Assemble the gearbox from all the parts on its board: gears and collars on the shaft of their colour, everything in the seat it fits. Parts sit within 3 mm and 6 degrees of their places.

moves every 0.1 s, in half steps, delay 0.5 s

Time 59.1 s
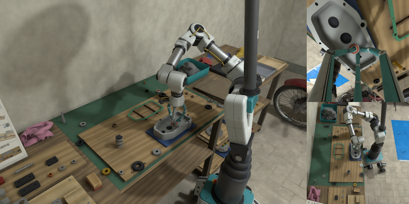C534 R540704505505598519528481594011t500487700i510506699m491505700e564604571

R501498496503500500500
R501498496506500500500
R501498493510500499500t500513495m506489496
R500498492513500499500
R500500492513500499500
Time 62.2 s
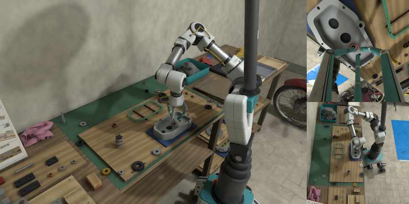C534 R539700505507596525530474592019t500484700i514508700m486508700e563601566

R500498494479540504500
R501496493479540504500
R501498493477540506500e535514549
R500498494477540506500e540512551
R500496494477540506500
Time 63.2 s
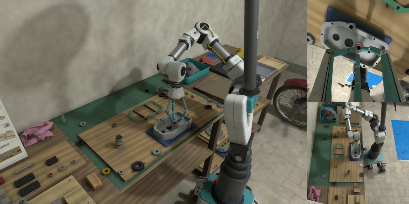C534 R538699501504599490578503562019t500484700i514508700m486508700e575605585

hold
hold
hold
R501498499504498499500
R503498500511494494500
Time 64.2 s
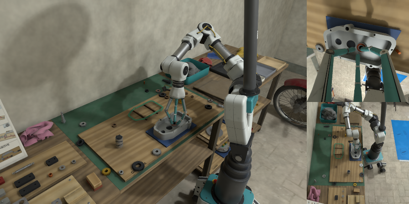C534 R538701499499598479590510542019t500484700i514508700m486508700e579608591

R507504504525488489500e470484445
R506506503516492493500
R504508501
hold
hold
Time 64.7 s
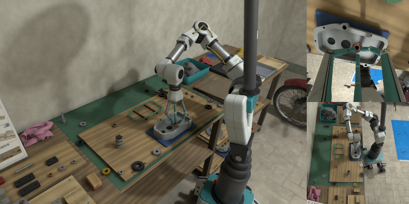C534 R540701502512599501585489552019t500484700i514508700m486508700e571603579

hold
hold
R500500497
R499502499
R500504500
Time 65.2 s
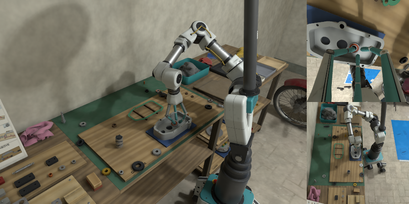C534 R541702503516598510582481554019t500484700i514508700m486508700e566601571

R500506500
R500506500
R500506500
R501506499
R503506500
R503506500
Rt500499500
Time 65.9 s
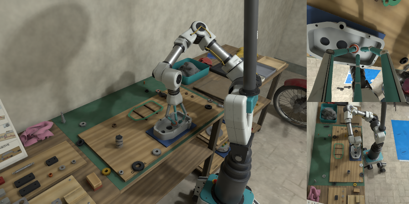C534 R541703503516598510582481554019t500484700i514508700m486508700e566601571

hold
Rt500498500
hold
hold
hold
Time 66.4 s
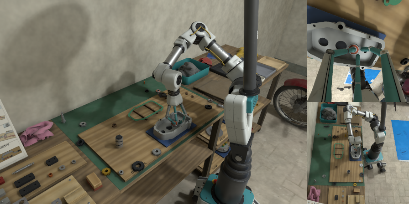C534 R541705504516598510582481554019t500485700i514508700m486508700e566602572

Rt500501501i497498500m503499500
Rt500504501i495497500m505497500
Rt500505500i495497500m505497500
Rt500501500i495497500m505497500
Rt500503499i498499499m502498499
Rt500508497i494496497m507495497
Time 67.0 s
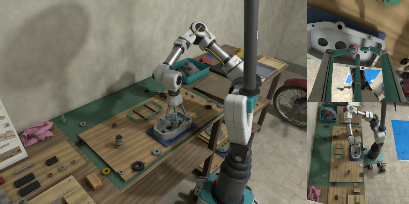C534 R541705504516598510582481554018t500485699i514508700m486508700e566602572

Rt500512496i489493495m512493495
Rt500514495i487491494m514491494
hold
Ri490490495m512490494
Rt500512496
Rm511489495
hold
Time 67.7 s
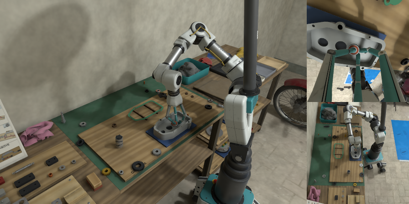C534 R541705504516598510582481554008t500488700i507506699m491506700e566602572

R500498500i491489496m510489495
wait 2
R500500500497502506500
R503500500493502513500
R504498501492500517500
R504498501490500518500i492489496m510489495
R504498501489500517500
R506498503489500517500
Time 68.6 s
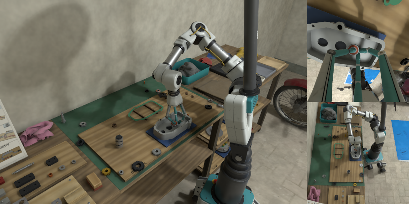C534 R541705504516598510582481554007t500488700i507505699m492506699e566602572

R504498501490500513500
R501498499496500507500t500514495i493490495m509489495
R500498497
hold
hold
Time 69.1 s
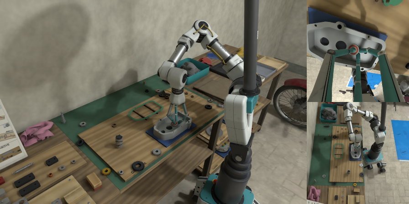C534 R541705504506600504583493555007t500488700i507505699m492506699e571601578

R500496497i493490496m508489496
hold
R500494497
R501494499
R501492499i494490497m507489496
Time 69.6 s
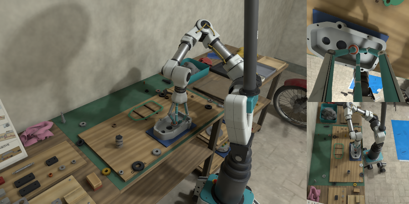C534 R541705504500600501583499555007t500487700i507505699m493505699e574601581

hold
R500494497
R500494497
R500492497
R501492496
hold
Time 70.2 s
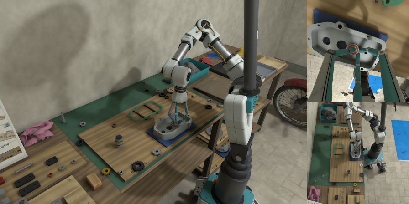C534 R541704504500600501584499555007t500487700i507504699m492505699e574601581

hold
R501498499
hold
hold
R497498494500498503500
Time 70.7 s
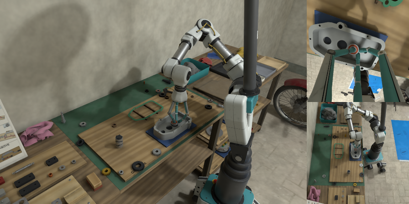C534 R541703504500600501584500555007t500487700i507504699m492505699e575600581

R494498492499496507500
R489496486497492511500
R487496482496490516500e507494501
R483496477496488513500e501496499
R480496475497488511500
R477496475497488506500
R477498477499490504500
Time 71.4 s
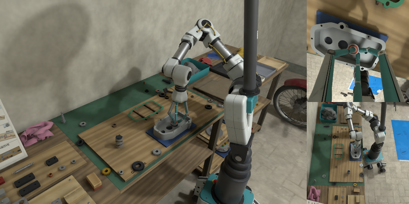C534 R541703504498600500583502556007t500487700i507504699m492505699e575600581

R477498477499490501500
R477500477500490500500
R479500476500490500500
R479500476500490500500
R482500479501490501500
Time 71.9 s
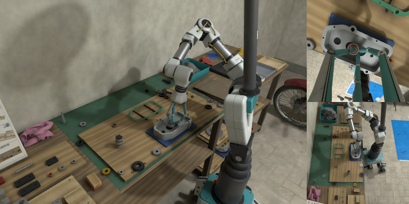C534 R536702499491600497577509563007t500487700i507504699m492505699e574599579

R482502482501490501500t500515494i494489496m506489496
R487506487
R492506492
R496504496
R500502497
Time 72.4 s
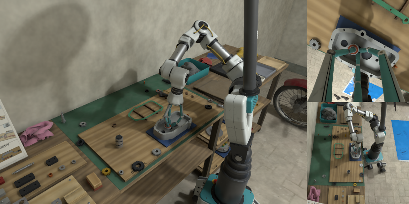C534 R532703496491599496573509568007t500487700i507504699m492505699e570601576

hold
hold
hold
Rt500512496i496492497m505492497
Rt500504499i498497499m502497499
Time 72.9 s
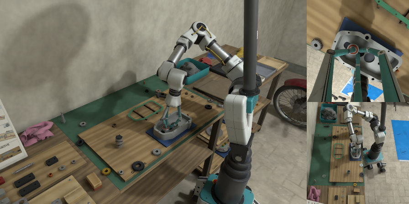C534 R529704493490599496570509571008t500487700i507504699m492504699e567603574

Rt500499500i501500500m499500500
Rt500499500i501501500m499501500
Rt500499500i502501500m498501500
hold
Rt500499499
hold
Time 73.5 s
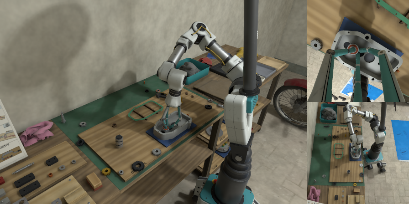C534 R529704493490599496570509571009t500486700i508504699m492505699e567603574

Ri501500500m499500500
Rt500502500i503501500m498501500
Ri503502500
hold
hold
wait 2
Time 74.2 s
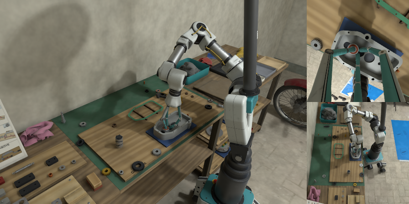C534 R529704493490599496570509571014t500483699i510506699m489506699e567603574

hold
R503494497
R503490497
R501486499
R501486499
R500486497t500499500m499501500
R499488496
R497488494500500497500t500498500i502501500m498502500
R494490492501500496500
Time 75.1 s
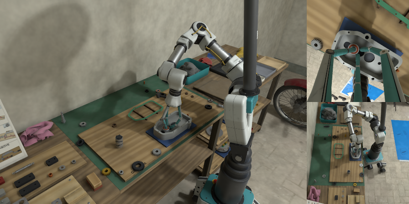C534 R529704493490599496570509571016t500485699i513507699m488507699e567603574

R493492490503500494500t500498500i503502500m498501500
R491494489504500493500t500498500
R489494489504500493500t500497500i502501500m497501500
R489496489503500492500
R489494489501500493500t500498500i502501500m497502500
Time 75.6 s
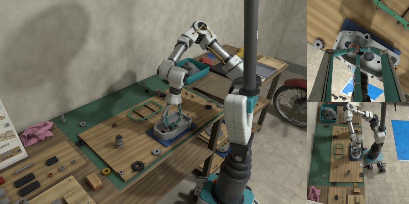C534 R529701493491599496570509571018t500484699i513508699m487508699e568602574

R489496489503500494500
R490496490503500494500t500497500i503502500m497502500
R492500492t500492500i507504500m493504500
R494504494503500497500t500492500
R499506496i505503500e494502494
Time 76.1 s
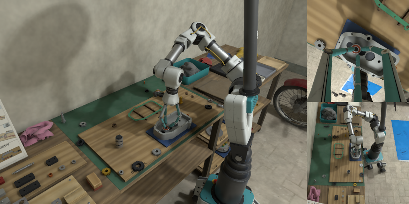C534 R527700492496600498570504571026t500480699i517510699m483510699e565603571

Re497500497
R500502497500500500500
R501502499
hold
hold
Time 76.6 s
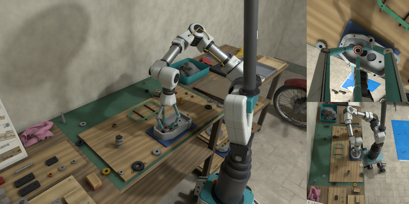C534 R525700490499600499570501571040t500473699i523513699m477513699e562604568

hold
hold
hold
hold
R501500496
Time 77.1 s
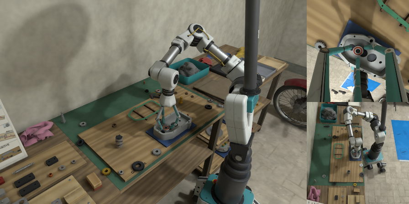C534 R525701490500600500570500571046t500471699i526515699m475515699e562604568

R501504496
R503506497
R503508497
R503508497
R503508497
R503508497
R501506499
hold
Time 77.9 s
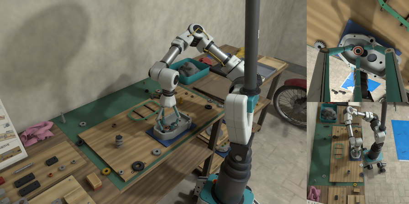C534 R525702490500600500570500571046t500471699i526515699m475515699e562604568

hold
hold
R501500499t500501500i499499500m501500500
Rt500504499i495497499m505497499
Rt500501500i499499500m501500500
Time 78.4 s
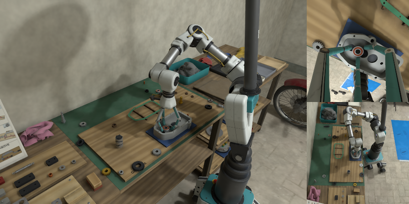C534 R526704490500600500570500571046t500471699i526515699m475515699e561605568

hold
Rm498501501
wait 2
Rt500505500i496498500m504497500
Rm505497500
Rt500505500m505497500
Rt500501500i499500500m502499499
Rt500507498i492495498m509495497
Rt500513496i484491495m517490494
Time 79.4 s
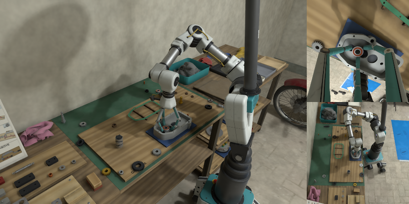C534 R526704490500600500570500571043t500472699i524514699m475514700e561605568

Rt500517494i479488492m522487492
Rt500516495
Rt500515496
Rt500511497i482490494m518489494
Rt500509498i486492496m515490495
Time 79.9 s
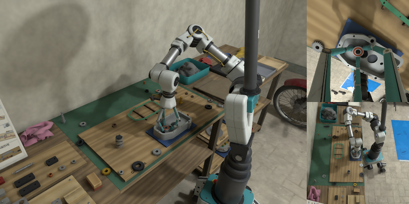C534 R526704490500600500570500571035t500477699i521512699m479513699e561605568

hold
Rm515491495
hold
hold
R501496496
R503492497501500499500
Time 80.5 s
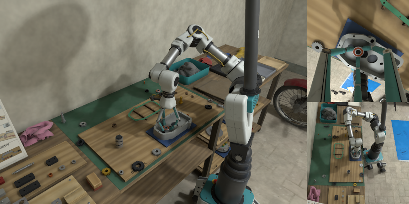C534 R526704490500600500570500571034t500478699i521512699m479512699e561605568

R508490503
R514490508
R520492514501500499500
R523494517
R524496518
R524496521t500511497i484492495m516491495
R524496521t500512497i482490494m519490494e521494524
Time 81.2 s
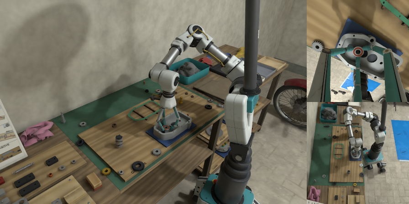C534 R526703491501600500570499571034t500477699i521512699m479512699e562605568

R524498521t500514496i480489493m521489493
R525498523t500515495i479488492m522488492
R527496524
R527498521t500514496
R525500517
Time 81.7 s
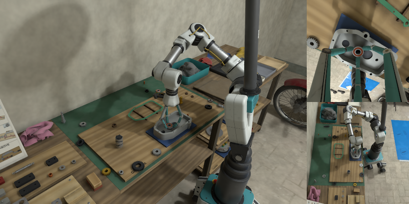C534 R531702495501600501570499571034t500477699i521512699m479512699e565604572

R518504510
R511506506
R506506500
hold
Ri478489492
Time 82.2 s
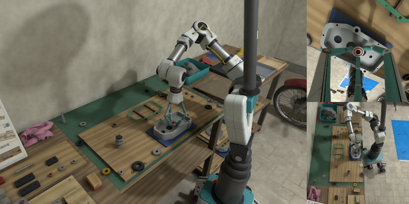C534 R536702500501600501570499571034t500478698i521512699m480513699e570602577

hold
hold
R497498497
R497498497503500500500
R496498496
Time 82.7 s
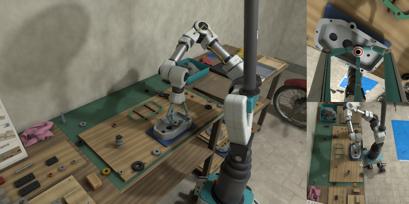C534 R538703502501600501570499571034t500478698i521512699m480513699e571603579

hold
R497498497
hold
hold
hold
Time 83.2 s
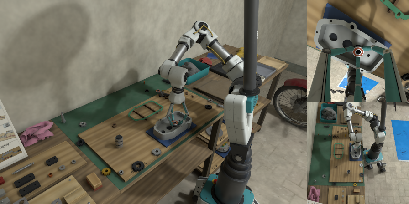C534 R538704502501600501570498571034t500478698i521512699m480513699e570603578

R503500497
hold
hold
hold
hold
hold
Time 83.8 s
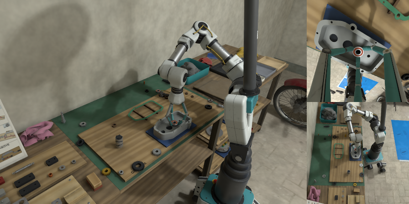C534 R538704501501600502570498571034t500478698i521512699m480513699e570603578

R501498499
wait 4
R500498500
R500500500
hold
R499502499t500513497i477489492
hold
R500502497
R501502499
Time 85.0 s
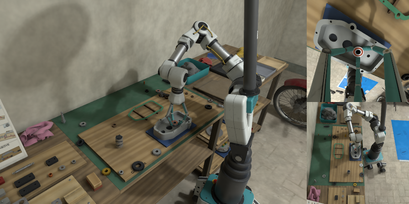C534 R538704502501600502570498571034t500478698i521512699m480513699e570603578

R501504499
R500504497
Ri479489492m523490492
hold
hold
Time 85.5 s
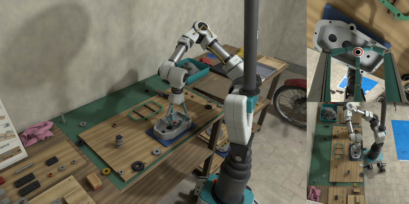C534 R538704502501600502570498571034t500478699i520512699m479512699e570603578

Rt500510497i484492495m518493495
Rt500504499i495497499m506498499
R500498500t500499500i501500500m499500500
Rt500499500i501501500m499501500
Rt500498500i501501500m499501500
Rt500498500i502501500m499501500
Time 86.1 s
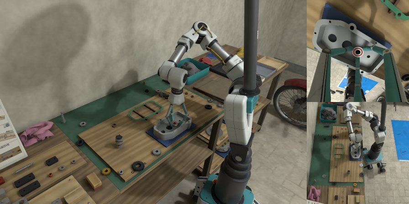C534 R538705502501600502570498571034t500477699i520512698m479511699e570603578

Rt500494500i505503500m496503500
R501498496t500494500i505502500m494504500
Ri504502500m494504500
Rt500498500m496503500
Rm500501500
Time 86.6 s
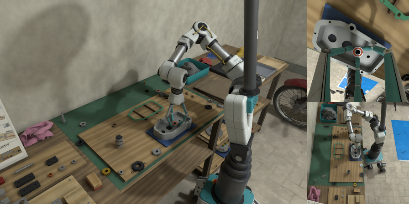C534 R538705502501600502570498571038t500475699i521513699m476512699e570603578

Rm502499500
hold
hold
R500496497t500501500i499499500m502499500
R501494499t500506499i493495499m507496499
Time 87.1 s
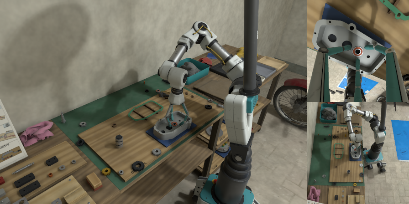C534 R538705502501600502570498571053t500468699i527516699m470517699e570603578

R501490499499500501500t500501500i499499500m501499500
R501490499t500506500i493496499m507496499
R501490499497500503500t500500501i500500501m501500501
R501492499t500505501i495497501m505497501
R501494499t500509501i492496501m508495501
Rt500503499i497498499m503498499
Rt500509497i489493496m512493496
Rt500505500i497498500m503498500
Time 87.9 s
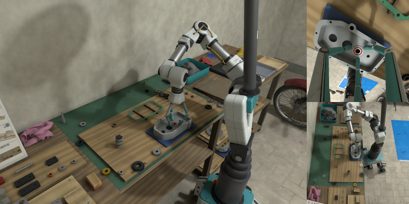C534 R538704502501600501570499571042t500472699i523513698m476514699e570603579

Rt500504499i496498499m505497499
Rt500497501i503502502m497502502
Rt500501500i500500501m501500500
Rt500508499i492495498m508495498
Rt500501501i500500501m499501501
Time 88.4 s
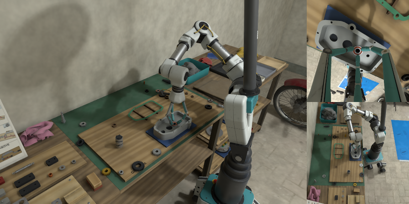C534 R538703502500600501570500571022t500481698i514508698m486508698e571603580

hold
hold
hold
Ri501501500m499500500
hold
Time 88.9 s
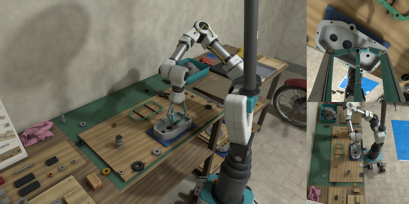C534 R538703502500600501570500571011t500487698i510506698m491505698e571603579

hold
hold
R503500497
R503502497
R503504497
R503508497
R501508499
R500508497
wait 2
